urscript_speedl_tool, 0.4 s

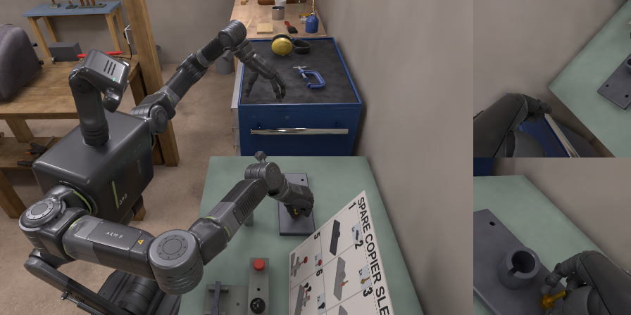R 135 760 655, 1 100 6, 98 -2 19, 2, tips 5 35 124, 25 59 125, 7 45 70, -10 42 61, -22 41 55. L 61 558 996, 0 100 0, -95 0 31, 96, tips 15 12 123, 21 -106 124, 4 -106 125, -13 -107 122, -28 -104 102. Base. Camera 1617, -4 64 77, 100 6 0

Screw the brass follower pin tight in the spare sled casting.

speedl(in_tool([0.000, 0.000, 0.000, 0.00, 0.00, 0.00]), a=5) # right
rq_move(255) # right
set_thumb([0.010, 0.004, -0.004]) # right
set_index([-0.007, -0.001, -0.002]) # right
set_middle([0.000, 0.000, 0.000]) # right
set_ring([0.000, 0.000, 0.000]) # right
set_little([0.000, 0.000, 0.000]) # right
speedl(in_tool([0.000, 0.000, 0.000, 0.00, 0.00, 0.00]), a=5) # left
rq_move(0) # left
set_thumb([0.000, 0.000, 0.000]) # left
set_index([0.000, 0.000, 0.000]) # left
set_middle([0.000, 0.000, 0.000]) # left
set_ring([0.000, 0.000, 0.000]) # left
set_little([0.000, 0.000, 0.000]) # left
set_base([0.000, 0.000, 0.000])
